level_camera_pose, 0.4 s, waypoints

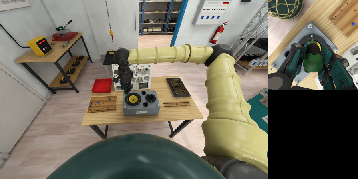R -57 459 423, 0 100 0, -50 0 87, 31. Base. Head -5 48. Camera 780, 0 74 67, 100 0 0
R486615356500600500450500587031 B500500500 E500500

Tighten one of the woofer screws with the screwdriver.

R485615355500600500402500520000
